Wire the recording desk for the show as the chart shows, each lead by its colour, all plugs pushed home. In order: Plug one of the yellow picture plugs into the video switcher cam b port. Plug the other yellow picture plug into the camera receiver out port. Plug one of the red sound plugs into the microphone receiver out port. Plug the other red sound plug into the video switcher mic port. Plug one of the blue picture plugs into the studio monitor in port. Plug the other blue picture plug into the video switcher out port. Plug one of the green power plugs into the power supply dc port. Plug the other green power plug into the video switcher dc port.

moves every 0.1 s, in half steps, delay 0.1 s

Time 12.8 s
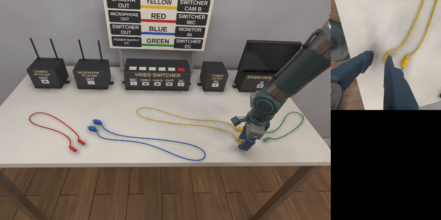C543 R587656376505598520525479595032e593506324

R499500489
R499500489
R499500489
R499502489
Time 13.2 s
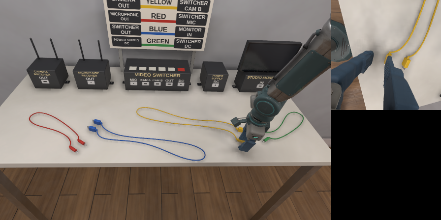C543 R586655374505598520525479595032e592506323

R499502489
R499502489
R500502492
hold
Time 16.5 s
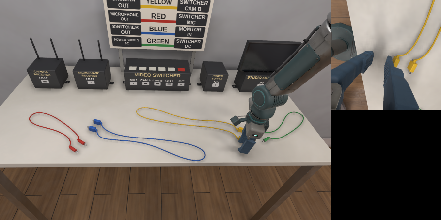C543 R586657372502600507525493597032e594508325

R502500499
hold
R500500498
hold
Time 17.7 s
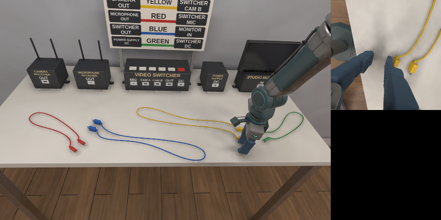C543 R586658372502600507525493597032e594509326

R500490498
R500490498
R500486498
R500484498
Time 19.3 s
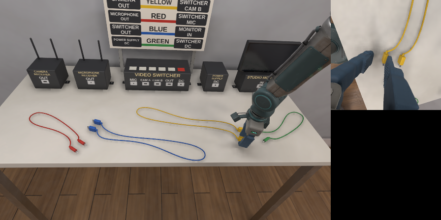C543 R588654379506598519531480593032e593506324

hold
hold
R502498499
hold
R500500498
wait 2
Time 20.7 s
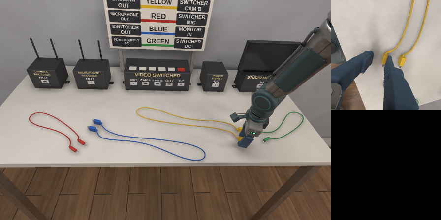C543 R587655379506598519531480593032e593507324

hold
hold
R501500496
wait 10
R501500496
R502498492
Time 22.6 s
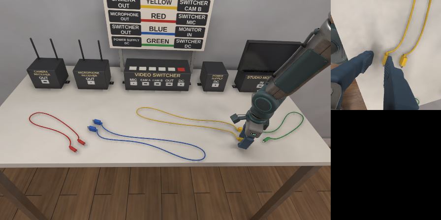C543 R587656378506598520531479593032e593507324

R497498489496500501500
R497498489495500503500
R497498487495500503500
R499498487496500501500
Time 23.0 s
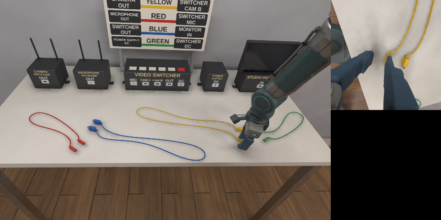C543 R586655376505598517531482593032e593506324

R499500489496500501500
R499500489496500501500
R500500490493500502500
R500500492493500502500
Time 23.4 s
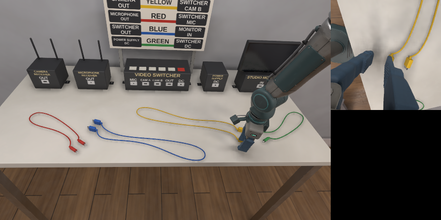C543 R586656374504599513531486594032e593506324

R498502491493500502500
R496502491493500502500
R498504491493500502500
R500504492493500502500
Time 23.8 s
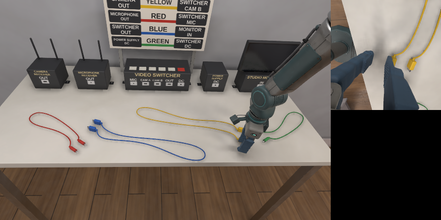C543 R585657372503600508531492595032e593507325

R500502494495500503500
R500502494495500503500
R500502494
R501502496498500500500
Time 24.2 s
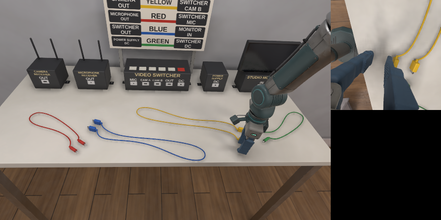C543 R585658371501600504531496595032e594508326

hold
hold
hold
R500494498
R500492498
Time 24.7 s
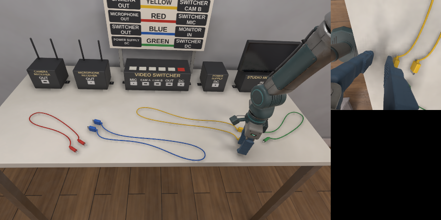C543 R585658371501600503531496595032e594509326

R500488498
R501486496
R501484496
R502482499
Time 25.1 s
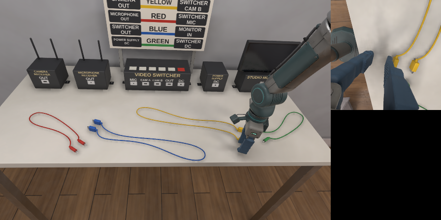C543 R585657371501600503531496595032e594508325

R505482505502500500500
R505484512504498499500
R506490516507498498500
R508494518509498498500
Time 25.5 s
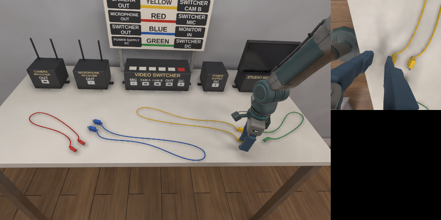C543 R586654372501600505531495595032e594506324

R507498520509498498500
R510498519509496498500
R510498519507496498500
R511500515506498500500
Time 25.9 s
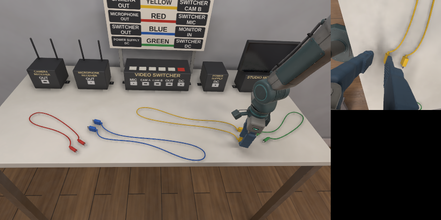C543 R587653377503599511529489595032e595506324

R506506510
R503512503
R500516498
R501516496500500498497
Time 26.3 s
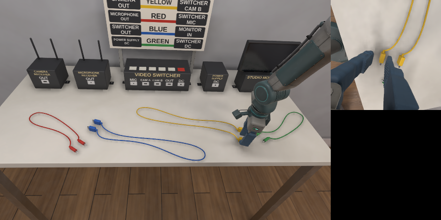C543 R588655380503599513528487595032e595508326

R499512496
R499508498502500500500
R499506498
R500504498
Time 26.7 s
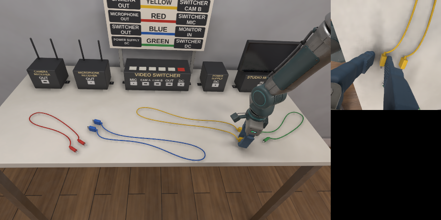C543 R588658379504599513528486595029e594510327

hold
hold
hold
R501498496500500500495
hold
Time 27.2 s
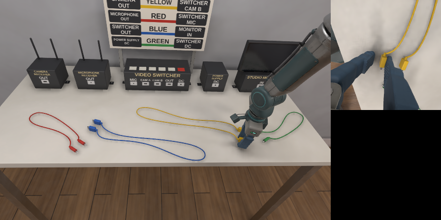C543 R588659379503599514528486595029e594511328

hold
R501498496
R501498496500500500494
hold
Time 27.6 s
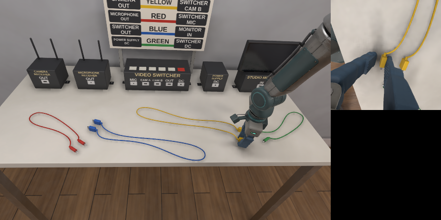C543 R588659379503599514528486595024e594511328

hold
hold
R499498498500500500495
hold
hold
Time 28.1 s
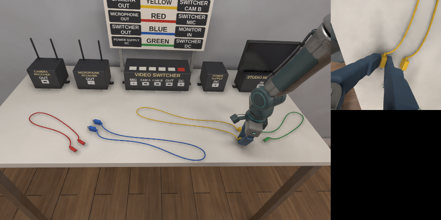C543 R588659379504599513528486595013e594511328

R503496497
R503496497500500500487
hold
hold
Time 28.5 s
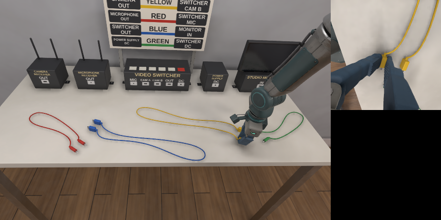C543 R588659379504599513528486595011e594511327

hold
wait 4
R500498498502500500514
R500498500502500500506
R502498500500500500500
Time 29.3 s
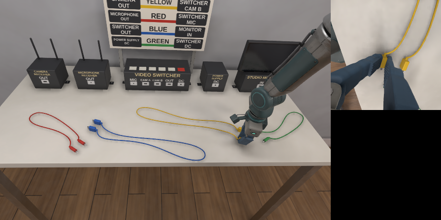C543 R588659379504599514528486595010e594511328

R502500499
hold
R501500496
R501500496
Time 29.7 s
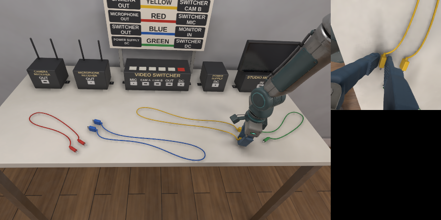C543 R588660379504599513528486595017e594511328

R502502499
hold
hold
R500498498
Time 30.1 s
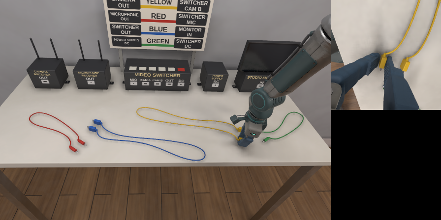C543 R588661379504599513528486595017e594511328

hold
hold
R500498498
hold
R501500496
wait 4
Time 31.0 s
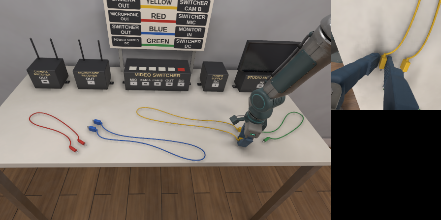C543 R588661379504599514528486595017e594512328

hold
hold
hold
R500498498
R500496498500500500495
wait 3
R502498499500500500494
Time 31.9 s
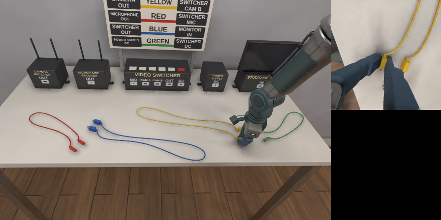C543 R588661379504599513528486595012e594512328

R502498499500500500494
R500498498500500500494
hold
hold
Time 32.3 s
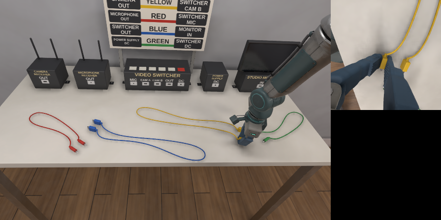C543 R588661379504599513528486595011e594512328

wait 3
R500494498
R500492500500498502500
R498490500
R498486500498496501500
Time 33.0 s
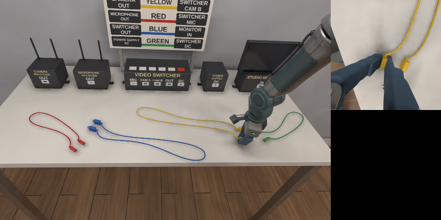C543 R588660379503599513527487595011e594511328

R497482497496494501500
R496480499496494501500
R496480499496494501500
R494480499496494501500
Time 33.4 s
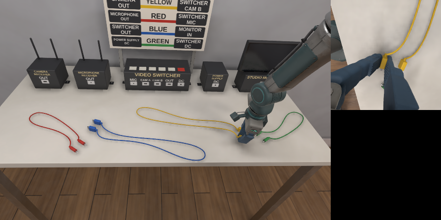C543 R587657380502599511524489597012e595510327

R494482499496494501500
R494484499498496501500
R496486499498498501500
hold
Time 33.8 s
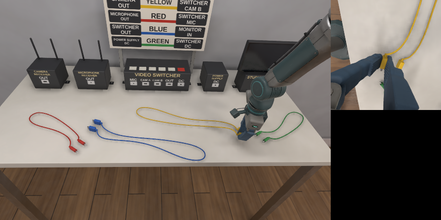C543 R585654380501600508520492598011e595508326

R500494498500498500500
hold
hold
hold
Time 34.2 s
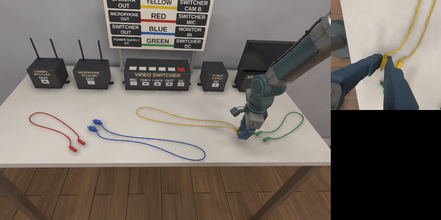C543 R585653380501600507519493598011e595508325

R502494499500496500500
R502492500500492500500
R501486502500488500500
R499484504500484500500
R501478504500478500500
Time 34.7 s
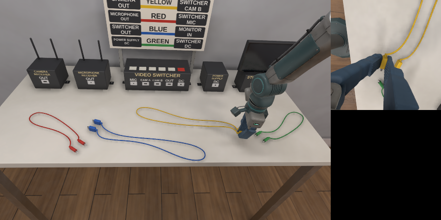C543 R585652380501600507513493599011e595507325

R501474502498474500500
R501470504498472501500
R500468506498470501500
R500468508500470500500
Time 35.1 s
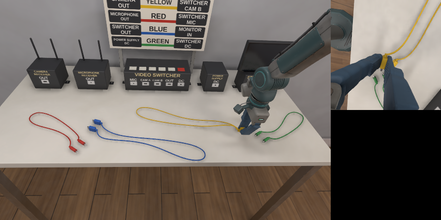C543 R585647382499600506495494600011e596505323

R498470508500470500500
R498472508500468500500
R500472506498468500500
R502470509498470500500
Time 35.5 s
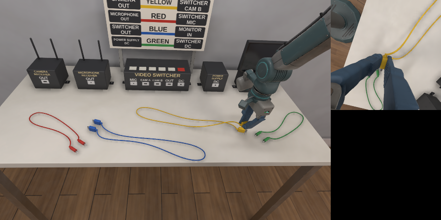C543 R585642383498600505476494597011e597502321

R500470508498470500500
R501470511500468500500
R501472511500468500500
R503474511500470500500
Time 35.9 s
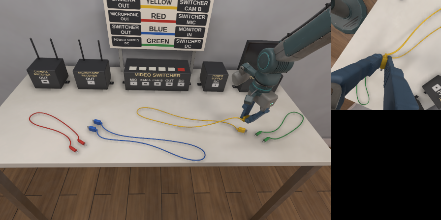C543 R585636386498600504451496587011e598501320

R501474515500470500500
R502476517498468500500
R501476519498468500500
R503478519500470500500
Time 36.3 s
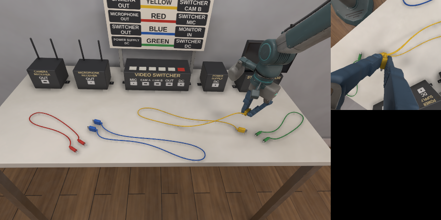C543 R585631390497600502432496573011e598500319

R503480521500470498500
R503482521500470498500
R501482523500468500500
R502482523500468500500
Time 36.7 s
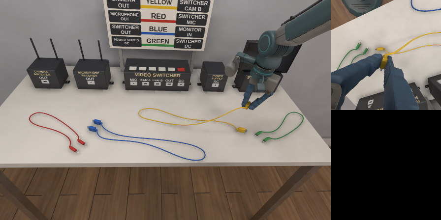C543 R585627394498600501419497559011e599502321

R504484526500470500500
R504488526500470498500
R502488523500468498500
R502486523500468498500
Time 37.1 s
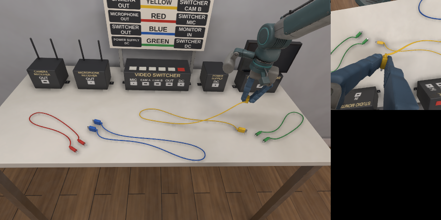C543 R586624400498600500407498536011e599504323

R504484524500470500500
R505488522500472500500
R505490522500472498500
R504490517500476498500
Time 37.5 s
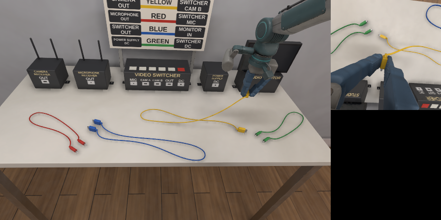C543 R586622406499600500401499514011e599507325

R501488513500482500500
R502490509500486500500
R503494505502490500500
hold
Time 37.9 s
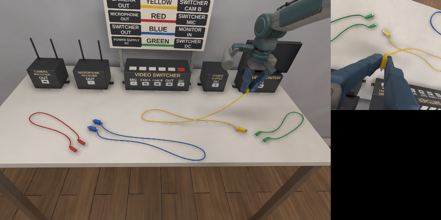C543 R586620409500600500400500499011e599509327

R500496498500498500500
hold
hold
hold
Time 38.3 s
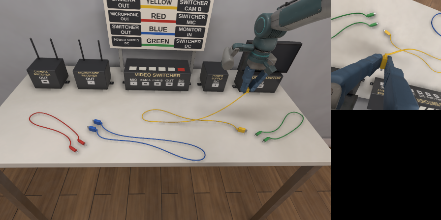C543 R586620410500600500400500496011e599509327

B501501500
B506507500
B515517500
B524528500
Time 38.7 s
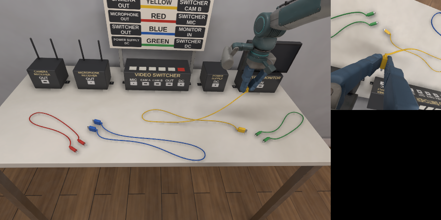C543 R585620411499600500400499496011e598509328

B532537500
B537543500
B540546501
B540546501
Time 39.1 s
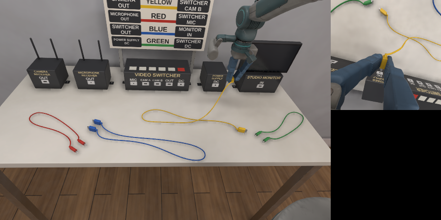C543 R576620427500600500400500496011e588509345

B538544500
B533539500
B526530500
R503494495 B518520500
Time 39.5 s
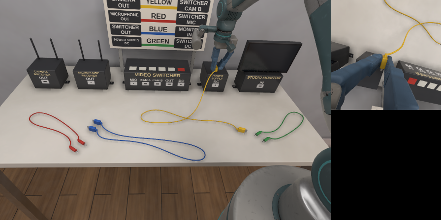C543 R561621450500600499400500496011e575509365

hold
hold
hold
hold
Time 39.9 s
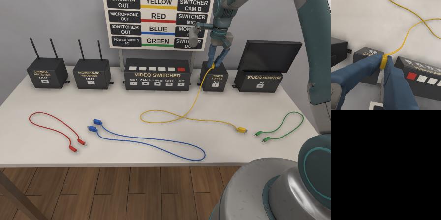C543 R560620453500600500400500496011e572508371

hold
hold
hold
hold
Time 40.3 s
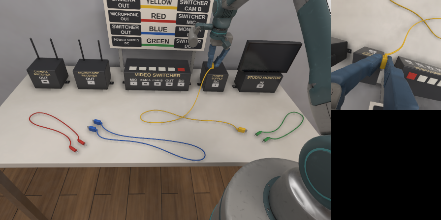C543 R559620454500600500400500496011e572509371

R502498500
R505500505
R508500510
R509500515
